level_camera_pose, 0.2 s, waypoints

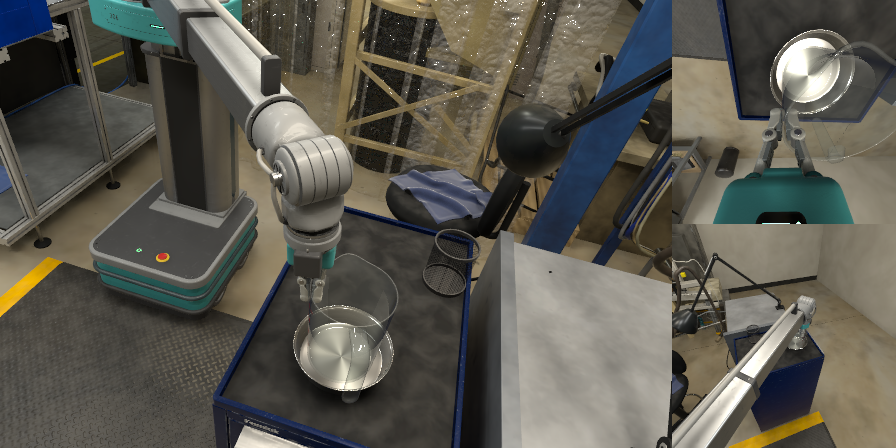R 24 468 419, 8 100 -1, 99 -8 -12, 2. Camera 609, 8 63 77, 99 -12 0
R506617355508600499599492488002

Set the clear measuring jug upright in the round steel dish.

R506617355507600500599493488021
